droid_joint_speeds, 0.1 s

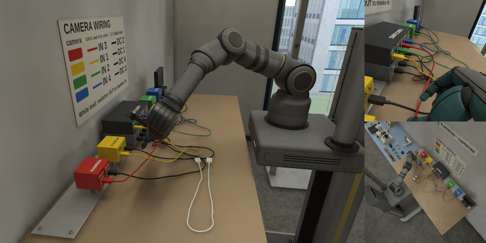R joints -13 61 41 76 103 -94 7, 523 178 105, 53 -15 -84, -26 -97 1, 18, tips 13 18 105, 13 61 106, 5 37 62. Torso joints 593. Base. Camera 313 860 495, 13 -90 -41, -99 -14 1

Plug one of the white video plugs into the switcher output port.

[0.00, 0.08, 0.03, 0.02, 0.37, -0.25, 0.66, 0.78, 0.000, 0.000, 0.000, 0.000, 0.000, 0.000, 0.000, 0.000, 0.000, -0.002, 0.000, 0.000, 0.00]
